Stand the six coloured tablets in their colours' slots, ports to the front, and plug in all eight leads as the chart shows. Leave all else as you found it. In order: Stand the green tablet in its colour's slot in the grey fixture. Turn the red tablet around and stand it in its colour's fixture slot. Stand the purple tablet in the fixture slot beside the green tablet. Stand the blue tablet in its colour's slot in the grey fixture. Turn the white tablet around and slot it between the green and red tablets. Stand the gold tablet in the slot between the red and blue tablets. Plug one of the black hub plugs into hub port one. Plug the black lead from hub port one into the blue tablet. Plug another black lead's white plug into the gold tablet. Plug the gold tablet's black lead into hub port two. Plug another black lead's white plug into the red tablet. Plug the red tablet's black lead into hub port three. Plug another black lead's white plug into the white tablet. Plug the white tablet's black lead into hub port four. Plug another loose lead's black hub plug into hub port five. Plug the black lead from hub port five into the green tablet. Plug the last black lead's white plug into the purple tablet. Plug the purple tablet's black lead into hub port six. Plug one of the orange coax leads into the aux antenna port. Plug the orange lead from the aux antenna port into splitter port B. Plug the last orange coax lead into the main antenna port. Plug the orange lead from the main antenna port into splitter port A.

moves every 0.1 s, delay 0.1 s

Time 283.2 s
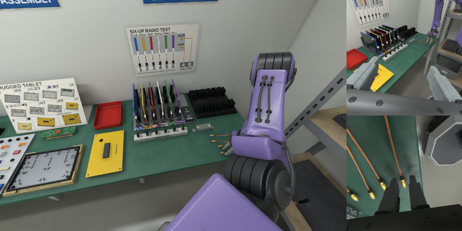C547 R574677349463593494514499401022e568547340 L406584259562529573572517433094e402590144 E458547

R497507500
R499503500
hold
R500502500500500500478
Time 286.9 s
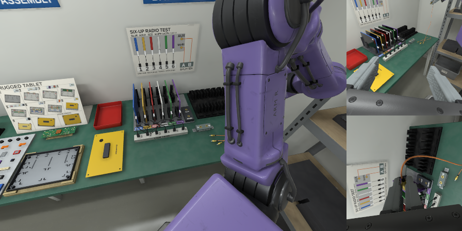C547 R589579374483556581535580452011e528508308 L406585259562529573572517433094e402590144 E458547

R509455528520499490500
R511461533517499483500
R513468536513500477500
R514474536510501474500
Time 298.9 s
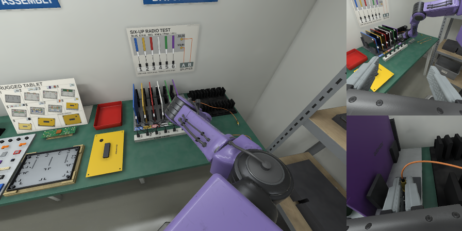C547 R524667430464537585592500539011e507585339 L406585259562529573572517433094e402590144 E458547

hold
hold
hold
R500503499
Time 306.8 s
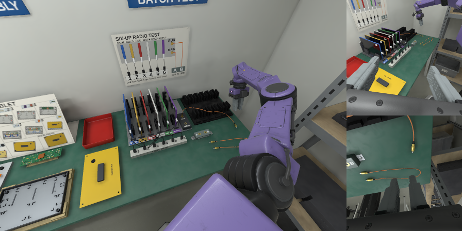C547 R595642398510593464596500528022e584570335 L406585259562529573572517433094e406590139 E458547

B562497456
R501500500 B555498460
B546498468
B535499476
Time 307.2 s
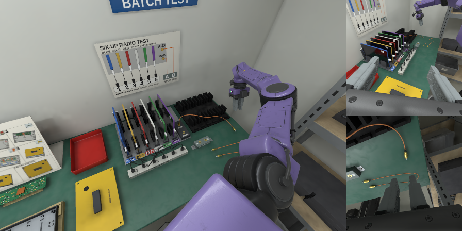C547 R595642398511593464596500528022e585570335 L406585259562529573572517432094e405590140 E458547

R502499498 B521499486
R500498498 L502499496
R500498498
hold
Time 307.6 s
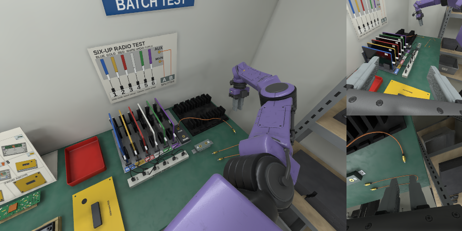C547 R595642398511593464596500528022e584570336 L406585259562530573572517432094e402590143 E458547

hold
hold
hold
hold
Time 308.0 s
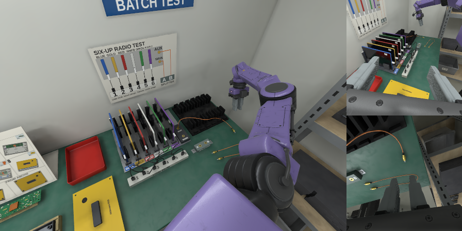C547 R595642398510593464596500528022e584570336 L406585259562529573572517433094e402590143 E458547

hold
R501509498
R501521497
R501536495
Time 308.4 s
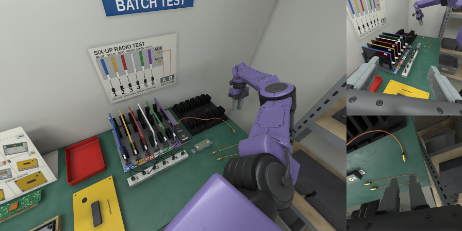C547 R595643398510593464596500528022e583570337 L406585259562529573572517433094e402590144 E458547

R501545493500499500500
R502548492
R503547492
R502540494
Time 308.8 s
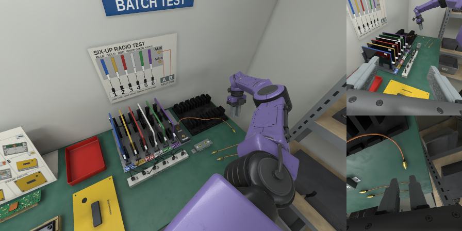C547 R595656396511592464596500529022e581573338 L406585259562529573572517433094e402590144 E458547

R501532496
R501520498
hold
hold
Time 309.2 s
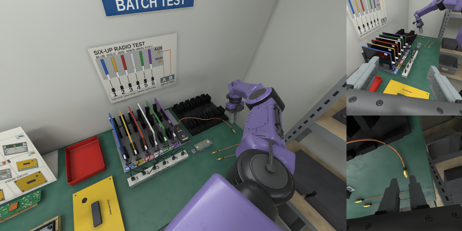C547 R596666394511593464596500529022e578578340 L406585259562529573572517433094e402590143 E458547

hold
hold
hold
R502508496
R504517492
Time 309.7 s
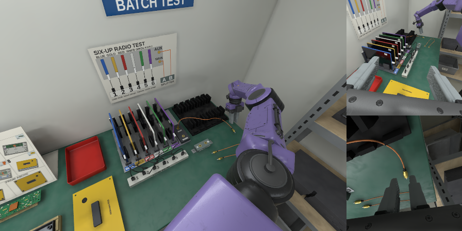C547 R596666395511593464596500529022e578578340 L406585259562529573572517433094e402590144 E458547

R505525489500501499500
R504527489
R503527490
R503524491
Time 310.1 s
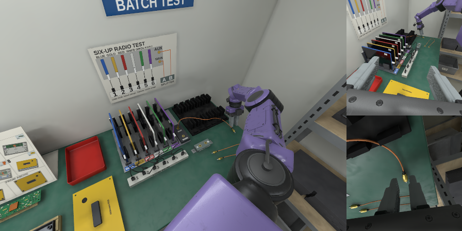C547 R597672392511593464596500529022e578580340 L406585259562529573572517433094e402590144 E458547

R502519493
R502513495
hold
hold
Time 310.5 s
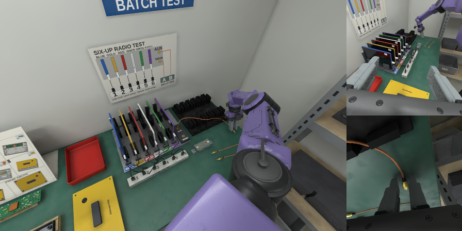C547 R598679389511593464596499528022e577583340 L406585259562529573572517433094e402590144 E458547

hold
R500502499500500500478
hold
R502503500
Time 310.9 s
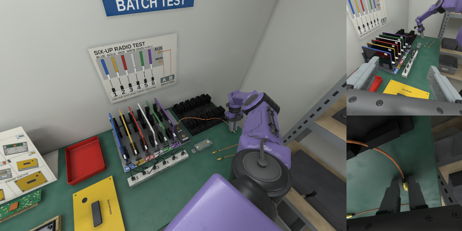C547 R597679389511593464596500528011e577583340 L406585259562529573572517433094e402590144 E458547

hold
hold
hold
hold
R502496500
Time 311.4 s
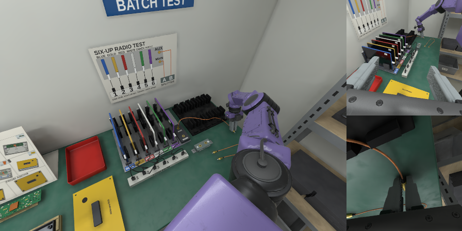C547 R598679390511593464596500528011e577583340 L406585259562529573572517433094e402590144 E458547

R502488500500500500500
R500475499502498503500
R497464497504494508500
R492461493508489515500
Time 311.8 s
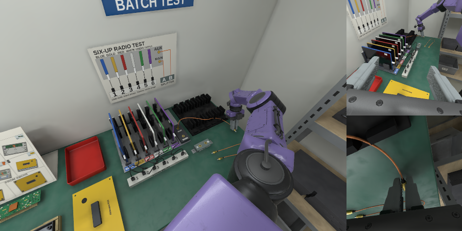C547 R598675389510593465596500529011e579580338 L406585259562530573572517432094e402590143 E458547

R488463490512485521500
R484466488515482525500
R481467487517480526500
R478468485518480527500
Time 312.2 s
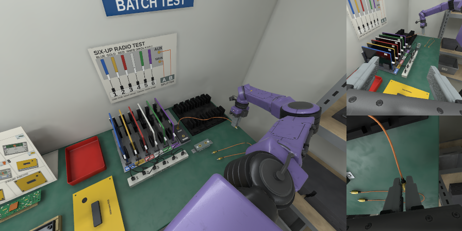C547 R594664387495597477588515544011e598578324 L406585259562529573572517432094e402590144 E458547

R475470482518479527500e529517445
R471474480518479527500e522516449
R468479479517479527500
R465484479517479528500
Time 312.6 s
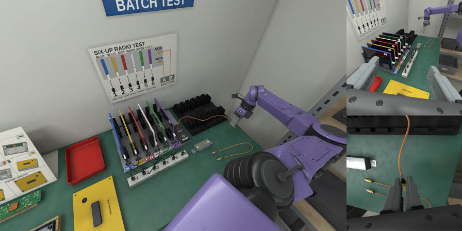C547 R586656381471595492570527566011e608584306 L406585259562529573572517432094e402590144 E458547

R464488479517479528500
R461493478517479528500
R460497477518479528500
R458501478518479528500
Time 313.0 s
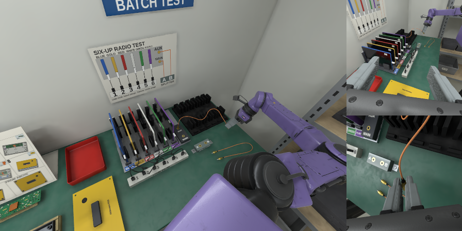C547 R574652374443582500542529586011e611592292 L406585259562529573572517432094e402590144 E458547

R459504479518479529500
R460508481517479528500
R462511481517479528500
R464514483517480527500
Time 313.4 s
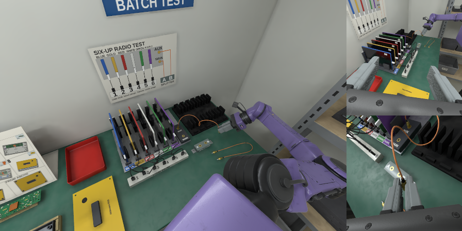C547 R563654369424565499517522596011e609599288 L406585259562529573572517433094e402590144 E458547

R466515484516481526500
R470518487514484523500
R474521489512487518500
R480522492508491512500
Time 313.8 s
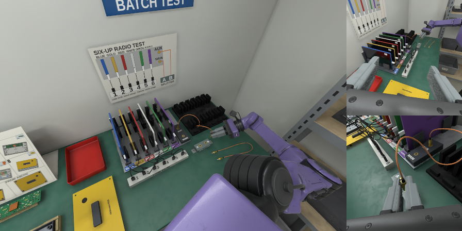C547 R552658364410543491493507600011e606607289 L406585259562529573572517433094e402590144 E458547

R485521495
R491515497502497503500
R496509499
hold
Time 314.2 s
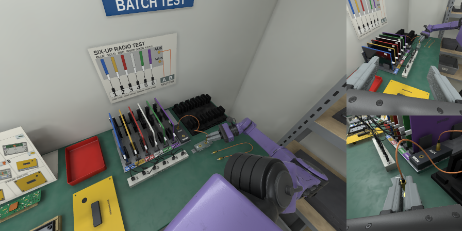C547 R548664362408536488487501599011e602611292 L406585259562529573572517433094e402590144 E458547

hold
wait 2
R500501500
R500502500
R500504499500501500500
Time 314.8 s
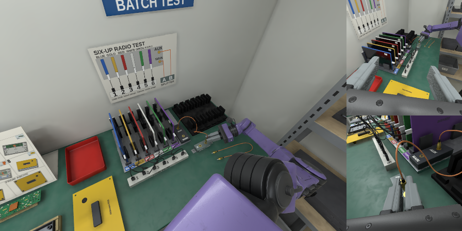C547 R548665362408536487486500599011e602612292 L406585259562529573572517433094e402590144 E458547

R501504499
R501505499
R500505499
R500506500500500499500
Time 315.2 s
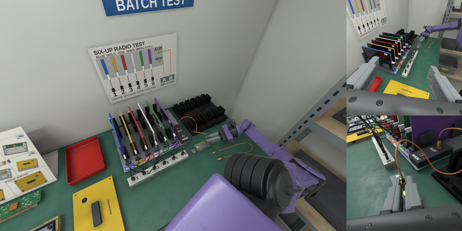C547 R548666362408536488487500599011e602612292 L406585259562529573572517433094e402590144 E458547

R500506500
R500506500
R501507500
R501508500
